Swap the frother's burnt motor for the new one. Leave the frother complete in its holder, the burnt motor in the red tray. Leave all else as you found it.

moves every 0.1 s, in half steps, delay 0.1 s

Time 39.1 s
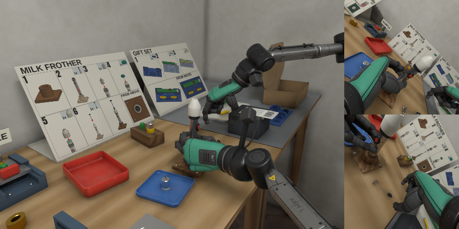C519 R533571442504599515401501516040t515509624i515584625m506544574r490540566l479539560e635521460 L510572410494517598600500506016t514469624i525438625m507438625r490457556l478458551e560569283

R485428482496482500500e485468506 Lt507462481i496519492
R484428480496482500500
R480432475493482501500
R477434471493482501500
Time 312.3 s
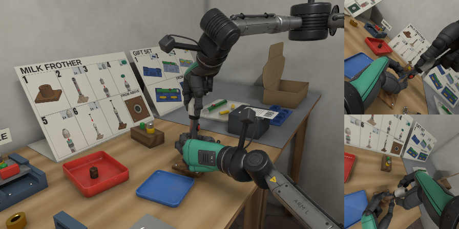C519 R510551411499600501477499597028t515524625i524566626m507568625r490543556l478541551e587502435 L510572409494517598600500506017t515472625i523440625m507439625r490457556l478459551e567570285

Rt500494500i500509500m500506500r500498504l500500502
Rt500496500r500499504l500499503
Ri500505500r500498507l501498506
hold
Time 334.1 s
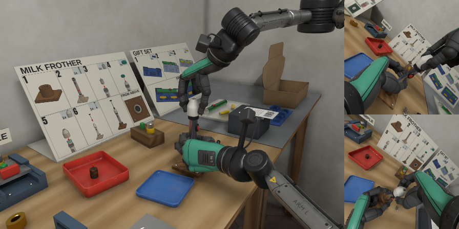C519 R510551411499600501430499571024t515527624i524566625m506564625r490543556l478542551e597498445 L509572409494517598600500506017t514471624i523439626m506439625r490457556l478459551e567571285

R501500498500540500500
R501502498498540499500
R501502498498542499500
R500502500499542497500
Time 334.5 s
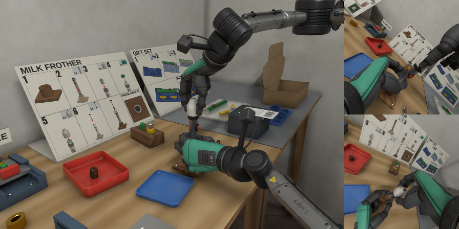C519 R510551411499600501452499588024t515527624i524566625m506564625r490543556l478542551e591499440 L509572409494517598600500506017t515471624i523439626m506439625r490457556l478459551e567571285

R500502500501540498500e473500466
R501502498501526498500
R501500498
Rt504516496i498490497m500495498
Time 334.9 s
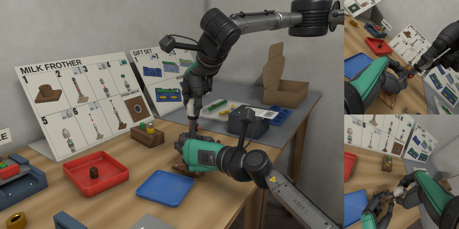C519 R510551411499600501476499597024t515527624i524566625m506564625r490543556l478542551e587499434 L509572409494517598600500506017t515471624i523439626m506439626r490457556l478459551e567570285

Rt504518495i498489497m500494497
Rt504513497i499492498m500496498
Rt503514496i499491497 Lt501482495m500508497
Rt503513497
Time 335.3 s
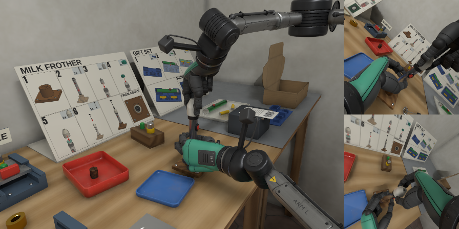C519 R510551411500600501477499597024t515526624i523567625m506565625r490543556l478542551e586499434 L509572409494517598600500506017t515471624i523439626m506439625r490457556l478459551e567570285

Ri499491498
hold
Rt501507498i499496499m500498499
Rt500500499i500500499m500499500
Rt500499500i500501500m500501500
Rt500499500i500502500m500502500
Rt501498500i500502500m500503500
Rt501498500i500503500m500503500
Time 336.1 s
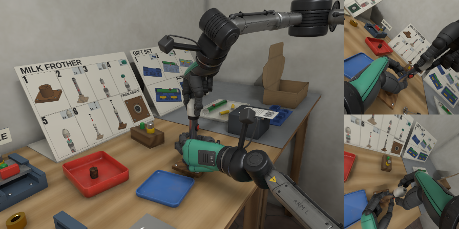C519 R510551411500600501477499597028t515524624i524568625m506566625r490543556l478542551e586499434 L510572409494517598600500506017t515471624i523439626m506439625r490457556l478459551e567570285

Rt500494500i500506500m500508500r500498504l501498502
R500500500t500496500i500504500r500499503l500499503
Rr500498507l501498505
Rm500501500l500499503
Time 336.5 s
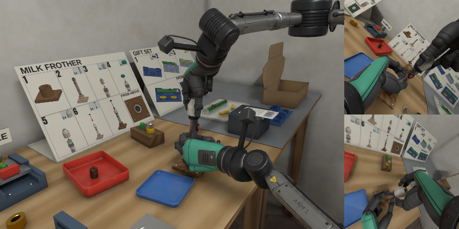C519 R510551411500600501477499597038t515520624i524574625m506573625r490542559l478541553e586499434 L510572409494517598600500506017t514471624i523439626m506439625r490457556l478459551e567570285

Rr500500504
Rr500500502l500500502
Rr500500502 Lt501481494i499512496
hold
Rr500500502l501500502
